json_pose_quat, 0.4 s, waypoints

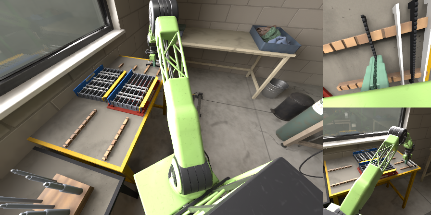R 988 -264 4, 0 0 -100, 73 -68 0, 3. Base. Camera 9 159 627, 58 -30 -76, -46 -89 0
{"arm": {"position": [0.988, -0.264, 0.004], "rotation": [0.002, 0.916, 0.401, -0.001], "gripper": 0.003}, "base": [0.000, 0.000, 0.000]}

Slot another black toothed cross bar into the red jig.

{"arm": {"position": [0.984, -0.261, 0.061], "rotation": [0.002, 0.916, 0.401, 0.000], "gripper": 0.000}}
